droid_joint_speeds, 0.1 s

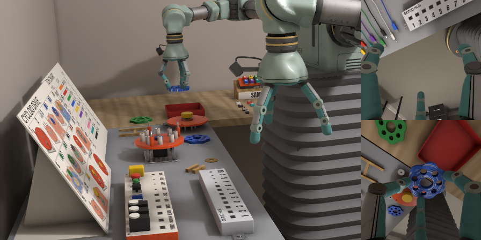R joints 115 81 -117 108 -119 104 -6, 390 -475 138, 0 1 -100, -100 1 0, 61, tips 0 -30 146, 47 27 147, -27 15 146. L joints 118 83 -106 103 -128 125 -113, 378 508 209, 0 0 -100, 0 -100 0, 142, tips 0 82 147, 71 -41 147, -71 -41 147. Torso joints 323. Base. Camera 781 1525 494, -19 -95 -23, -98 21 -6

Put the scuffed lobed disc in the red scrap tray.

[-0.17, 0.30, -0.03, -0.36, -0.07, -0.20, -0.53, 0.68, 0.000, 0.000, 0.000, 0.000, 0.000, 0.000, 0.000, 0.000, 0.000, 0.00, 0.00, 0.00, 0.00, 0.00, 0.00, 0.00, 0.00, 0.000, 0.000, 0.000, 0.000, 0.000, 0.000, 0.000, 0.000, 0.000, 0.000, 0.000, 0.000, 0.00]
